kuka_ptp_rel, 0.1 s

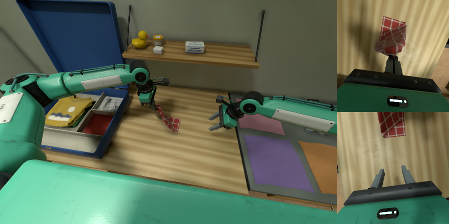R joints 82 55 -99 118 87 -52 -29, 502 -153 118, 7 46 -89, 100 -2 6, 50. L joints 77 45 -82 113 85 -83 -23, 526 148 164, 0 -17 -99, -100 0 0, 3. Torso joints 642. Base. Head 9 52. Camera 130 11 647, 61 9 -79, 15 -99 0

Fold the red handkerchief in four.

R: PTP_REL {A1 -1.12, A2 0.68, A3 0.87, A4 -0.40, A5 2.48, A6 1.82, A7 -2.78}
L: PTP_REL {A1 0.70, A2 -0.15, A3 0.93, A4 0.33, A5 0.88, A6 -0.45, A7 0.53}
L: GRIP(0.0)
